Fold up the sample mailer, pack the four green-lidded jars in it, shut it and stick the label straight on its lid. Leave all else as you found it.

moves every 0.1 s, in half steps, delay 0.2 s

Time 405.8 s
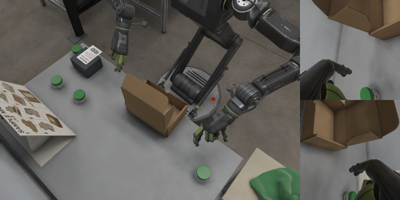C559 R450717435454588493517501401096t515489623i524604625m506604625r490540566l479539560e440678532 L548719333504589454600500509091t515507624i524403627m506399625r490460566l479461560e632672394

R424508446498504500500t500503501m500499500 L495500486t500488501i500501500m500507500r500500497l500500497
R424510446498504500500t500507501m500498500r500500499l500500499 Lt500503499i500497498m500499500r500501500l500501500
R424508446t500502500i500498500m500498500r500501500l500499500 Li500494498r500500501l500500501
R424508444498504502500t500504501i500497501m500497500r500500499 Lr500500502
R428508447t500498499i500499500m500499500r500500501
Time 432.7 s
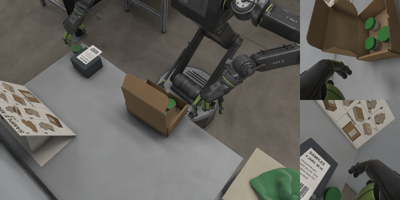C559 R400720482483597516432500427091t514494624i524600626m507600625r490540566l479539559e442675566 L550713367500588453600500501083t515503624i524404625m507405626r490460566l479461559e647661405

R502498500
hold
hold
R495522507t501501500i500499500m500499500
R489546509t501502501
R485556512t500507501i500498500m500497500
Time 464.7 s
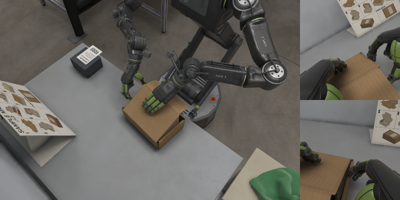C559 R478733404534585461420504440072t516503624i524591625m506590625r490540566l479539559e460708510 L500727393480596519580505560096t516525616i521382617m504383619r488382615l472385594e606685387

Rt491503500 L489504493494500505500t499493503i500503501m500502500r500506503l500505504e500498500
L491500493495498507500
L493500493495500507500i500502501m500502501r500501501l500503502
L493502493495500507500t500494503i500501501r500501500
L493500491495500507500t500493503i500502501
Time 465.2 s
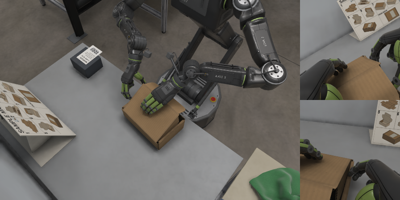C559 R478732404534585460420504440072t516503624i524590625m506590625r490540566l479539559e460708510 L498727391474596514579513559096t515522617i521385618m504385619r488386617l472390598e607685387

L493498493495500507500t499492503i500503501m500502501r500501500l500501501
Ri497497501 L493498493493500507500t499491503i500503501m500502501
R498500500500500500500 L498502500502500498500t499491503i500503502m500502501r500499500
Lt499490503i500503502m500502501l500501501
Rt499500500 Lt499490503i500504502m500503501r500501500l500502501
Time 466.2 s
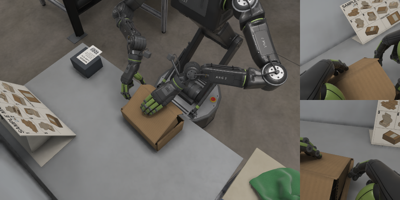C559 R478733403534585460420504440070t513504624i522589625m506590625r490540566l479539559e460708510 L497727389471595511579518559096t515511622i521390621m504386621r488386617l472394601e608686387

R505536512i501501500 L493488493500500500500t500480504i500509503m500506502r500502501
L491492491t501463503i500517505m500511502r500503501
R508530501t493498500 L493496493t501462501i500518504m500511501
Rt492498500i499499500 L498502496498500500500t502471500i499521504m500513502r500503501l500501501
Rt491498501 L500506498498500500500t503470500i499532507m500523504l500508504
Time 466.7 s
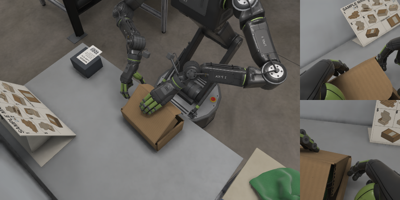C559 R477734405534586461420505441071t521505624i525591625m506590625r490540566l479539559e460709511 L496724388469595510579520558089t514495625i521392622m504390622r488389618l472393601e607685387

Rt489498500i498499501 Lt503473499i499533507m500524504l500502502
Rt488498500 Li499533506r500501501l500499499
L507510505504500496500t503476495i499529503m500519501r500501501
Rt490500499 Lt503474487i500530493m500523497
Rt489503500 Lt502484492i500523494m500518498l500499499
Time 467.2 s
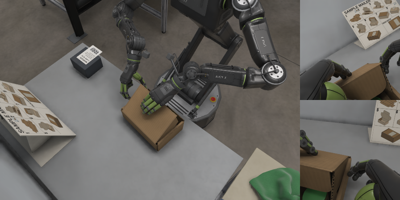C559 R477734405534586461420506441074t518501624i523590626m506590625r490540566l479539559e460709510 L495725387467594508578522558046t515472626i520413629m504410626r488391619l472396602e607685387

Rt488506500i501500500 L502504502t500498497i500514496m500512499r500499500l500499499
Rt488508500 Lt499509502i500505499m500506500
Rt487510500 Lt499510502i500502499m500503500r500498500l500499500
Rt487511500 Lt499507501i500500499m500501501l500499500
Rt487512500 Lt500504500i500499500
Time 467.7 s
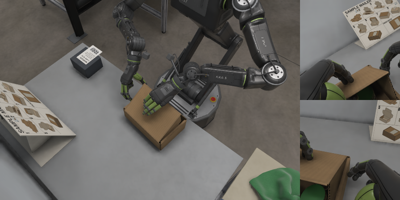C559 R478735405536586463420507440077t518497624i524590626m506590625r490540566l479539559e460709510 L495724387467594507578523558033t516471623i521426625m504421625r488391620l472394601e607685387

Rt487512499 Lt500502500i500499500m501504499r500501500
Rt487512499 Lt500501500i500499501m501504499
Rt487513499
Rt487513499 Lt500499500r500499500
Rt487514499
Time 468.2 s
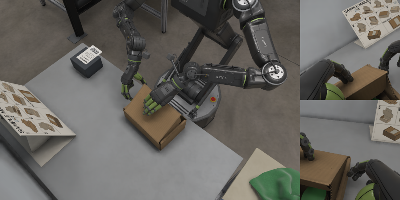C559 R478734405536586463420508440075t517500624i524590626m506590625r490540566l479539559e460709510 L496725387468594508578522558046t515482624i521423625m504418626r488391620l472393601e607685387

Rt487514499 Lt500498500
Rt487514499i500500499
Rt487514499 Lr500501500
Rt487514499
R498524502t488514499 L498500500502500498500t500498500i500500499m500503500
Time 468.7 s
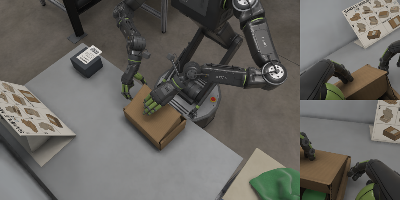C559 R478734405536586463420508440073t515502624i524590625m506590625r490540566l479539559e460709510 L496725387468594508578522558049t515484625i521422626m504418626r488390620l472393601e607685387

R496512504 L498500498504500496500t500499500i500500499m500501500r500499500
R495498507t489515500 L500500496507500491500t500501500i500499500m500499500r500498499l500499499
R492478505t501501501i500500501 L500500496509498489500t500503500i500496501m500496500r500496498l500497498
R491466511t509491502 L502498496509498491500t499500500i500498501m500499500r500498499l500498499
R490466517t510489501 L502498498507498491500t499501500i500497500m500498500r500496498l500497498
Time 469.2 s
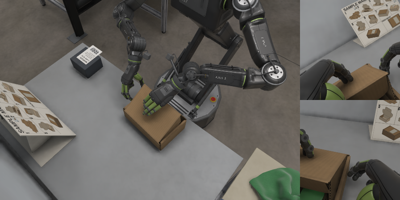C559 R478734405534587463420507441060t503515623i524590625m506590625r490540566l479539559e460709510 L495725387472595511579516559053t516487625i521422625m504416626r488389619l472393600e605684387

R488470517t507493500e483482510 L502496498507498491500t499508500i500487500m500491500r500491494l500493494
R491482511 L502498500505500493500t499513499i500483499m499488499l501495495
L500500500t499513499i500488499m499489499r500498498l500497497
Lt499510499i500497500m499497500r500504503l500501501
Li500502500m500503500r500508505l499502502
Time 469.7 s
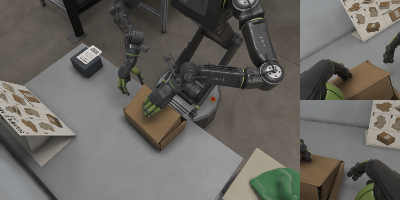C559 R475728408533587463419505441071t515504625i524590626m506590625r490540566l479539559e457706512 L496725386478596517579507560079t515499625i521406625m504404625r488379613l472387596e604683386

Lr500508505l499505504
R500496504 Lt500499500r500510505l500507505
Lt500498500r500510504l500507505
R500498502 Lt500496500r500510502l500507504
L500496504t500496500r500509501l500507504
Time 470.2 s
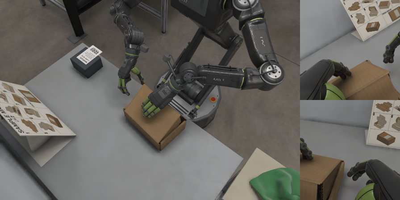C559 R475728408533587463420505441071t515504625i524590626m506590625r490540566l479539559e457706512 L496725386478596517579507560086t515507624i521406625m504405625r488391620l472394601e604683386

Lt500493501i500503500m500502500r500509500
L500496504t500491502i500505501m500503501r500513500l501510504
Lr500510500
Lt501493501i500504500m500504500r500501500l500508503
Lm500505500r500501500
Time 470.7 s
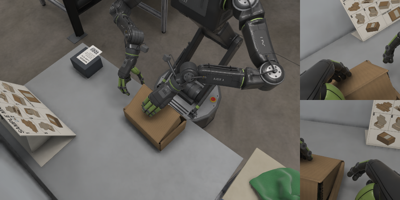C559 R475728408533587463420505441071t515504625i524590626m506590625r490540566l479539559e457706512 L496724386478596517579507560078t514501625i521409626m504406625r488407622l472406607e604683386

Lt501495500
Li500502500m500503500r500501500
Lt500497500i500501500m500503500
Lt500499500
L502500504t500501500i500499500m500502500
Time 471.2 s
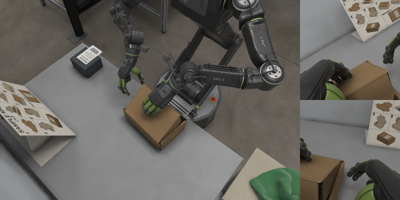C559 R475728408533587463420505441071t515504625i524590626m506590625r490540566l479539559e457706512 L496724386478596517579508560073t515497625i521412625m504407625r488408622l472412609e604683386

L504504504502500498500
L504508504504500496500t500501500
L504510502
L506510501502500498500
L506512503
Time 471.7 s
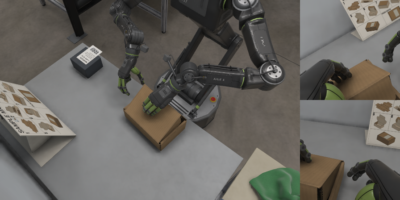C559 R475728408533587463420505441071t515504625i524590626m506590625r490540566l479539559e457706512 L497725387479596518580506560076t515500625i521411625m504407625r488408622l472412610e604683386

L507512507500500500500i500499500
L507510507498500502500
L505508508t500499500
L505506506
L502502504500498500500r500501500
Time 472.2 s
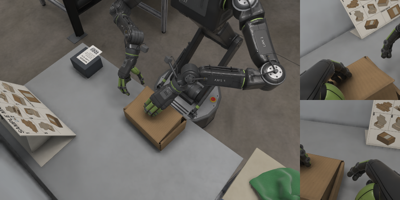C559 R475728408533587463420505441071t515504625i524590626m506590625r490540566l479539559e457706512 L498728387478596518580507560077t515500625i521410625m505406625r488408621l472412610e606684387

hold
hold
L515496508510500495500
L525492511519500490500
L519490510523498486500i500497500m499500500r500498500l500493497
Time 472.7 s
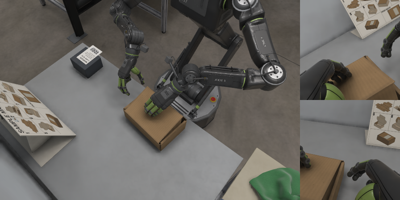C559 R475728408533587463420505441071t515504625i524590626m506590625r490540566l479539559e457706512 L499728388478596518579507560077t515500625i521410625m504406625r488407621l472412610e607684387

L511492507524498481500t500501500i500496500m500499500
L505492508526500479500r499498500
L496498502492500505500
Lr499502501
hold
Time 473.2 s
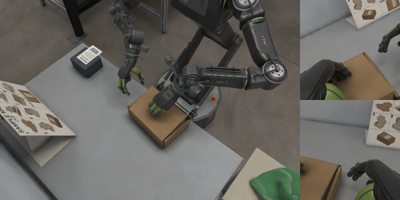C559 R475728408533587463420505441071t515504625i524590626m506590625r490540566l479539559e457706512 L503726390490593536578485560079t515501625i521406625m504406625r488404621l472405607e606682386

hold
Lr500502500
L500500502504500498500t500503500i500496500m500497500r500498500l500497499
L505502506511500491500
L509504509519500486500t500499500i500501500m500501500r500501500l500501501
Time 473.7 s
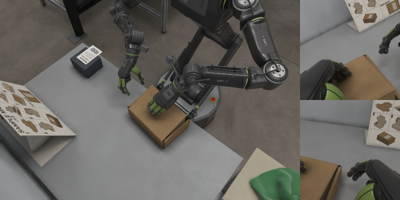C559 R475728408533587463420505441071t515504625i524590626m506590625r490540566l479539559e457706512 L502727389485595529579494561080t515501625i521406625m504406625r487405622l472405607e606682386

L509504509522500484500t500491501i500507501m500504500
L509506509520500484500t501480501i500512501m500507500
L507512509513500489500t501472499i499515500m500508499
L507520511t500506499i500496499m500498500
L509524511i500491499r499502501
